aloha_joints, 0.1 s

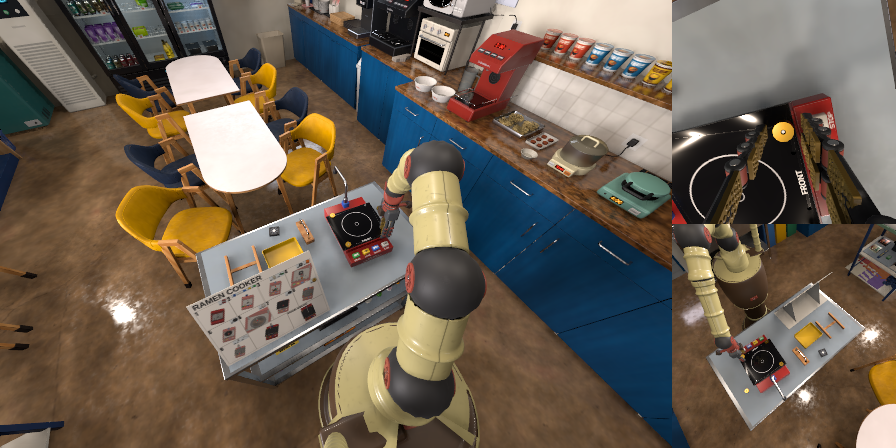R joints 25 31 38 76 1 35 -107, 590 -260 102, 0 0 -100, -99 14 0, 43. Torso joints 380. Base. Head -19 53. Camera 50 163 1014, 57 -20 -80, -33 -95 0
[0.439, 0.542, 0.655, 1.327, 0.010, 0.613, -1.874, 0.33, 0.380, 0.000, 0.000, 0.000, -0.332, 0.923]

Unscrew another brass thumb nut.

[0.436, 0.546, 0.652, 1.324, -0.004, 0.616, -1.354, 0.33, 0.380, 0.000, 0.000, 0.000, -0.331, 0.923]
